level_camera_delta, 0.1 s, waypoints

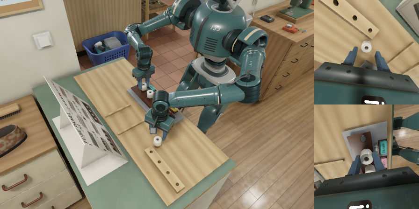R -33 790 890, 0 100 0, 79 0 62, 35. L 44 773 554, 0 100 0, -86 0 50, 51. Base. Camera 873, 4 73 69, 100 -5 0

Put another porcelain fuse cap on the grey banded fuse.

R500502501500498500514 L500500500500500500500 B500500500
